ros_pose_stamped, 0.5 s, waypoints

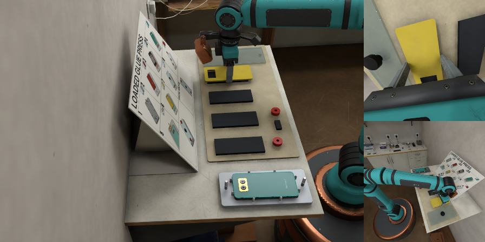R 580 -2 31, 0 0 -100, -34 94 0, 74. Camera 380 974 832, 25 -64 -73, -95 -31 -5
pose: {position: {x: 0.5801, y: -0.0018, z: 0.0306}, orientation: {x: -0.174, y: 0.985, z: -0.001, w: 0.000}}
gripper: {position: 0.0742}

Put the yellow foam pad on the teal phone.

pose: {position: {x: 0.5798, y: -0.0016, z: 0.0674}, orientation: {x: -0.174, y: 0.985, z: -0.001, w: 0.000}}
gripper: {position: 0.0693}
